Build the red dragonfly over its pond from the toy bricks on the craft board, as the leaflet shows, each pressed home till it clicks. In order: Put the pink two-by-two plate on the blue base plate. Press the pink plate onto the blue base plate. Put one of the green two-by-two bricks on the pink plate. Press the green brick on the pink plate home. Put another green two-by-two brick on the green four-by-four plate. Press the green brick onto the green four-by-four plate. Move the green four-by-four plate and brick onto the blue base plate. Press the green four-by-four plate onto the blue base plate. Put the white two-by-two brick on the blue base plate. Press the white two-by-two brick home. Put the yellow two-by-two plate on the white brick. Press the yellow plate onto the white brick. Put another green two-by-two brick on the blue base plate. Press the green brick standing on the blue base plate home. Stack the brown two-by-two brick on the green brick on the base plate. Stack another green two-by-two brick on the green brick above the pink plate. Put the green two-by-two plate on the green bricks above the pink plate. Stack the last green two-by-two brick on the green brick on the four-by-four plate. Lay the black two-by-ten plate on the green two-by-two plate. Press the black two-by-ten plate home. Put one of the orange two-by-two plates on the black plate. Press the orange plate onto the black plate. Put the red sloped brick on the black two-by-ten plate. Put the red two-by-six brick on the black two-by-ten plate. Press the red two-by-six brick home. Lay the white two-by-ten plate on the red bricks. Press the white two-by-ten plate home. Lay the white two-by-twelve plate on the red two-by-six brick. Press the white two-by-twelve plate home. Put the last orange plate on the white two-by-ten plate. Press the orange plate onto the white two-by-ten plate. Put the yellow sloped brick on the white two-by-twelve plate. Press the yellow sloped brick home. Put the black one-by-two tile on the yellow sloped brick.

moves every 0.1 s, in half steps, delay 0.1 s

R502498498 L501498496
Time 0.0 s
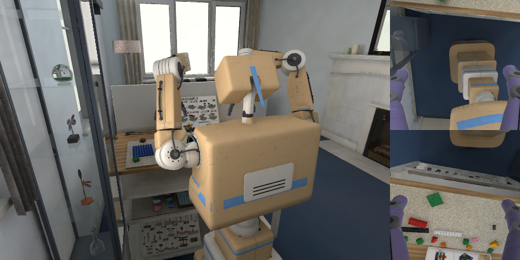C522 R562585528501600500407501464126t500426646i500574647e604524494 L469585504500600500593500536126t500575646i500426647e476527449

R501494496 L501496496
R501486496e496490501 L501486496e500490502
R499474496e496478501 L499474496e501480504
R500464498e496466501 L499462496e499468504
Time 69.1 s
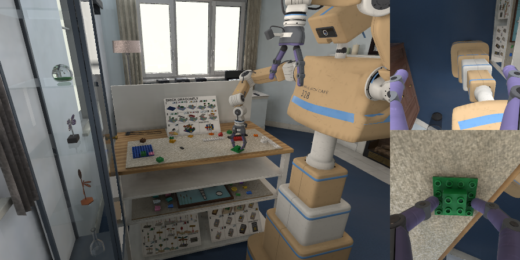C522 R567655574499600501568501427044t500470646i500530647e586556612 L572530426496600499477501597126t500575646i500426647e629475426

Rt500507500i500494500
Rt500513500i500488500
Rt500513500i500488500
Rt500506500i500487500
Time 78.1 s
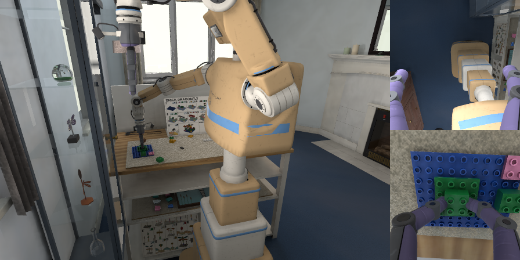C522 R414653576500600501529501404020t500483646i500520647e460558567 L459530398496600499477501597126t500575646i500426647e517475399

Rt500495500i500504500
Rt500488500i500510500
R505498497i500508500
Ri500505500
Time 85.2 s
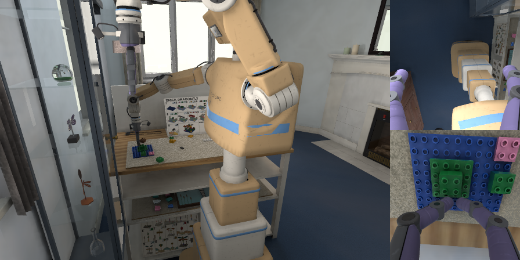C522 R409647573500600501529501404003t500490646i500509647e457555563 L459530398496600499477500597126t500575646i500426647e517475398

R555498529
R548516525
R530528514
R513528505500500500500
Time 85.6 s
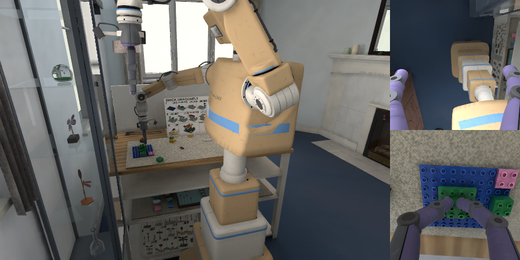C522 R419649579500600501529501404003t500490646i500509647e465552577 L460530399496600499477501597126t500575646i500426647e517475398

R506524499
R504516499
R504512499
R504512499
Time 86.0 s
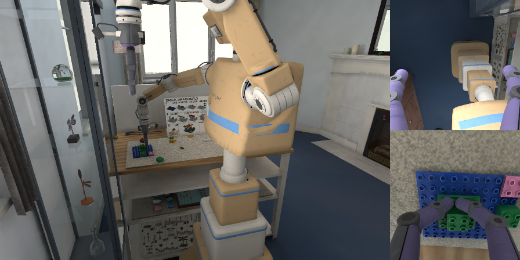C522 R420654579500600501529501404001t500490646i500508646e465555576 L459530398496600499477500597126t500575646i500426647e517475398

R502516498
R502520498t500499501i500503501
hold
R503508495i500503502
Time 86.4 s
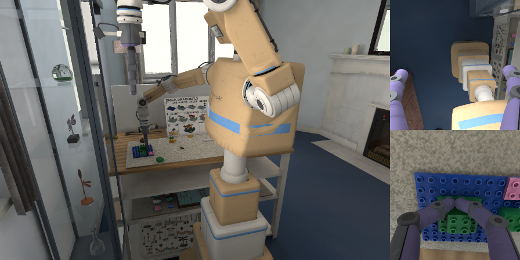C522 R420656579499600501529501404000t500492644i500508645e465557575 L460530398496600499477500597126t500575646i500426647e517475399

R503492495
R504474497
R504470497
R505474497
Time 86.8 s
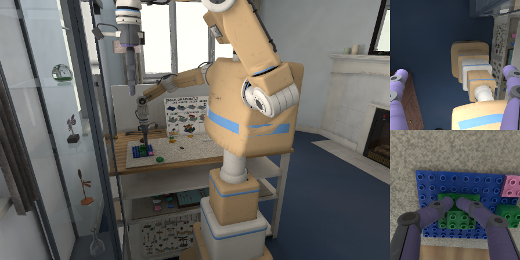C522 R419653579500600501529501404003t500490646i500509647e465556576 L459531399496600498477501597126t500575646i500426647e517475399

hold
R504492499
R502496500
hold
